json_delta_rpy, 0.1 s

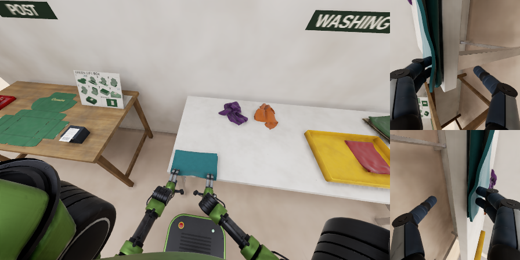R 384 -42 -17, 86 -2 -51, 51 0 86, 74, tips 0 -44 145, 12 46 146, -12 47 146. L 384 175 -15, 86 -7 -51, -51 4 -86, 75, tips 0 45 146, 12 -47 147, -12 -47 147. Base. Head 8 52. Camera 105 11 861, 61 9 -79, 14 -99 0

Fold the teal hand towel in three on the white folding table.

{"right": {"position": {"x": -3.2, "y": -0.6, "z": -0.4}, "grip": 0.56, "thumb": {"thumb_x": 0.0, "thumb_y": -3.3, "thumb_z": 0.0}}, "left": {"position": {"x": -2.7, "y": -0.7, "z": 0.4}, "rotation": {"roll": 0.0, "pitch": -0.2, "yaw": 0.0}, "grip": 0.53, "thumb": {"thumb_x": 0.0, "thumb_y": -6.5, "thumb_z": -0.1}, "index": {"index_x": 0.0, "index_y": 3.5, "index_z": 0.0}, "middle": {"middle_x": 0.0, "middle_y": 3.4, "middle_z": 0.0}}}
